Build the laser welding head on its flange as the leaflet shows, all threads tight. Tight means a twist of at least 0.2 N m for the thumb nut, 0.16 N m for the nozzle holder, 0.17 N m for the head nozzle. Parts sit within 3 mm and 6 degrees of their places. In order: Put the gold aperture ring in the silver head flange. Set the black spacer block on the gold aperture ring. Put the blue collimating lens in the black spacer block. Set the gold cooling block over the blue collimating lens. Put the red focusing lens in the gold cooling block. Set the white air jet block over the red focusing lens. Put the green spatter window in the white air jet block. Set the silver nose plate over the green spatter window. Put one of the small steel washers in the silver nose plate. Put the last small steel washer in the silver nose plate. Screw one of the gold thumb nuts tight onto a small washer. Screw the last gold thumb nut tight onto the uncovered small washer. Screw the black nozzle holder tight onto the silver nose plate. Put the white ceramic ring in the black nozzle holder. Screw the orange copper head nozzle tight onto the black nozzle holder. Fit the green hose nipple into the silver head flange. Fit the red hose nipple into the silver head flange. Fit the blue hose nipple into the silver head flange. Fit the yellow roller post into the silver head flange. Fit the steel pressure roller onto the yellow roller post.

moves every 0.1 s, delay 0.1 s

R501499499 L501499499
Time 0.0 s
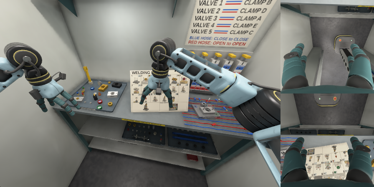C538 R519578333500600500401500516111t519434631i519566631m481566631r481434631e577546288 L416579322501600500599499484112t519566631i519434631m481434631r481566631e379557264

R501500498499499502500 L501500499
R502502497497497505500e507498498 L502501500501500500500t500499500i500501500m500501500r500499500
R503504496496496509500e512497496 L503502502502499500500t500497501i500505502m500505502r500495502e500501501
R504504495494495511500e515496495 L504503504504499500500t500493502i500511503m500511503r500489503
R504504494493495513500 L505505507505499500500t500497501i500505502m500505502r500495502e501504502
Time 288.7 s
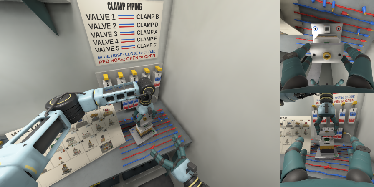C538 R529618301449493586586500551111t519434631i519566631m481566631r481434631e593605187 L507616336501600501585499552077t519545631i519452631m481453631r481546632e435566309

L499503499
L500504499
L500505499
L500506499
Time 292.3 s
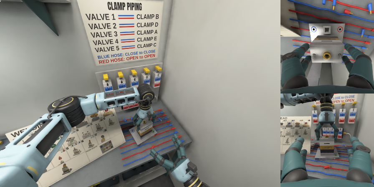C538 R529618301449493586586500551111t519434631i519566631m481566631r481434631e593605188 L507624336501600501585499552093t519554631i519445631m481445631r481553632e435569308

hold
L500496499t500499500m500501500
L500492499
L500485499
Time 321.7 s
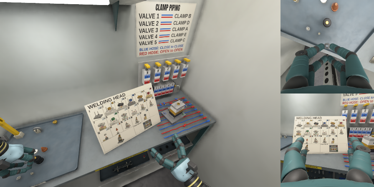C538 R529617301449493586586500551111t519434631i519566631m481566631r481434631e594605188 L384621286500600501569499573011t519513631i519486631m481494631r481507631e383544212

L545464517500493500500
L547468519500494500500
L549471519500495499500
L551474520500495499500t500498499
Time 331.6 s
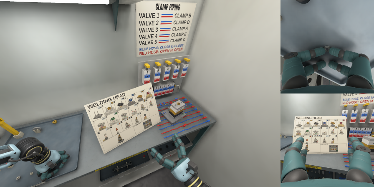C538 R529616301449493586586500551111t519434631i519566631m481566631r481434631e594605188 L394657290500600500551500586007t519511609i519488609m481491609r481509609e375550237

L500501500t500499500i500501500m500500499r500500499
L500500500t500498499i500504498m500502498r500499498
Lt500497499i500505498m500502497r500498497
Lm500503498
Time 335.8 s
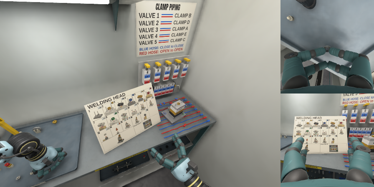C538 R529616301449493586586500551111t519434631i519566631m481566631r481434631e594605188 L395647290500600500552500586006t519511609i519489609m481494608r481507607e376547232

L504487501
L503487502
L503487501
L503488501
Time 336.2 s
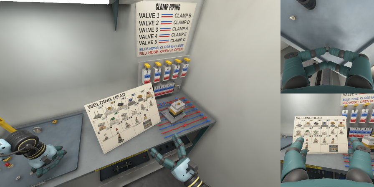C538 R529616301449493586586500551111t519434631i519566631m481566631r481434631e594605188 L396643291500600500552500586006t519511609i519489609m481494608r481507607e377546230

L503488501
L502490502
L502491501
L502493501
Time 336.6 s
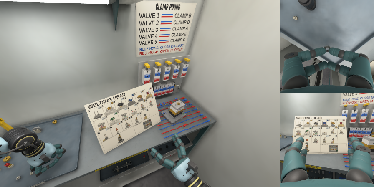C538 R529616301449493586586500551111t519434631i519566631m481566631r481434631e594605188 L397640291500600500551500586006t519511609i519489609m481494608r481507607e377545229

L502495500
hold
L501498500
hold
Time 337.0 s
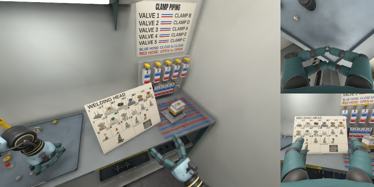C538 R529616301449493586586500551111t519434631i519566631m481566631r481434631e594605188 L397638291501600500551500586006t519511609i519489609m481494608r481507607e377545229

hold
hold
L502497500
L504495500
L507491500
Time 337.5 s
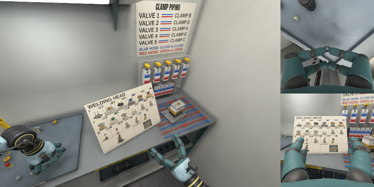C538 R529616301449493586586500551111t519434631i519566631m481566631r481434631e594605188 L397638292501600500552500586006t519511609i519489609m481494608r481507607e377545229

L509488501e501502495
L512484502
L514481502
L515478502
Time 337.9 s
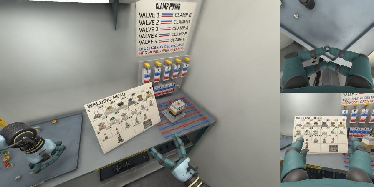C538 R529615301449493586586500551111t519434631i519566631m481566631r481434631e594605188 L400632292500600500551500586006t519511609i519489609m481494608r481507607e378545228

L516477502
L516477502
L516477503
L516477504
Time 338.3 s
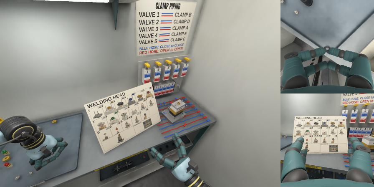C538 R529615301449493586586500551111t519434631i519566631m481566631r481434631e594605188 L405625293500600500551500586006t519511609i519489609m481494608r481507607e378544227

L517477503500500500500
L516477502
L516477502
L514480502
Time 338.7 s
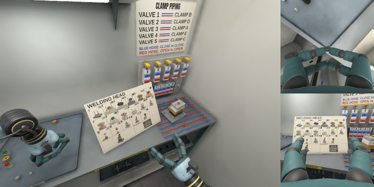C538 R529615301449493586586500551111t519434631i519566631m481566631r481434631e594605188 L410618294500600500551500586005t519510609i519490609m481494608r481507607e377545228

L513483502
L510488501500500500500
L507491500
L504494500
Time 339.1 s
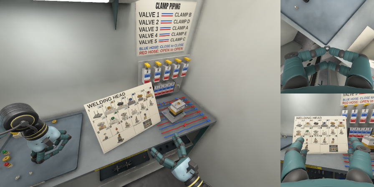C538 R529615301449493586586500551111t519434631i519566631m481566631r481434631e594605188 L413613295500600500551500586005t519510609i519490609m481494608r481507607e377545229

hold
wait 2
L501500500
L500501499
L500503499
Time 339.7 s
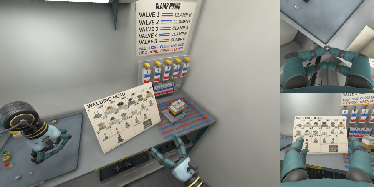C538 R529615301449493586586500551111t519434631i519566631m481566631r481434631e594605188 L414613295500600500551500586005t519510609i519490609m481494608r481507607e377545229

L499504499
L499505499
L498506499
L497507499
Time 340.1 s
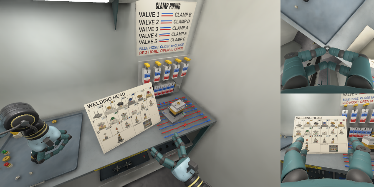C538 R529615301449493586586500551111t519434631i519566631m481566631r481434631e594605188 L413614294500600500551500586005t519510609i519490609m481494608r481507607e377545229

L497507499501501500500
L497508499
L497509498
L496509498500501501500
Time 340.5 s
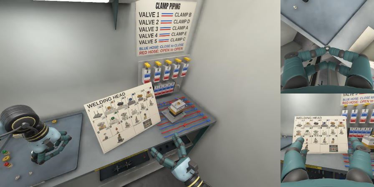C538 R529615301449493586586500551111t519434631i519566631m481566631r481434631e594605188 L412617294500600501552499585005t519510609i519490609m481494608r481507607e377545229

L495508498
L496508499500501500500
L496508498500501500500
L496508498
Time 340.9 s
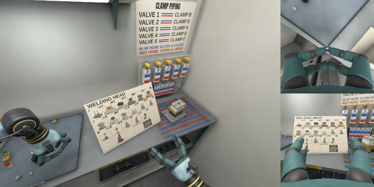C538 R529615301449493586586500551111t519434631i519566631m481566631r481434631e594605188 L410620294500600500553500585005t519510609i519490609m481494608r481507607e377544228

L496508498500501500500
L497508499500501500500
L497509499
L497509499
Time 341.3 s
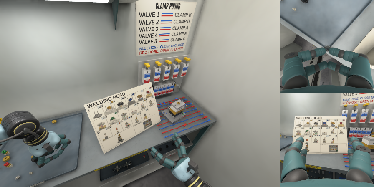C538 R529615301449493586586500551111t519434631i519566631m481566631r481434631e594605188 L409623294500600500554500584005t519510609i519490609m481494608r481507607e377544228

L496508499500501500500
L496508498
L497508498
L497509498500501501500
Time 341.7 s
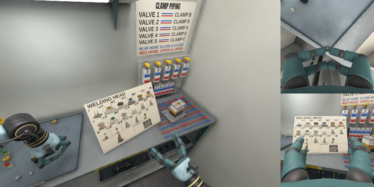C538 R529615301449493586586500551111t519434631i519566631m481566631r481434631e594605188 L408625293500600500554500584005t519510609i519490609m481494608r481507607e377544229

L497509498
L496509499
L496509499501501500500
L496508499
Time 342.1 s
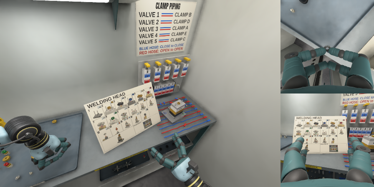C538 R529615301449493586586500551111t519434631i519566631m481566631r481434631e594605188 L406629293500600500555500583005t519510609i519490609m481494608r481507607e377544229

L496508498500501500500
L496508498500501500500
L497508498
L497508499500501500500
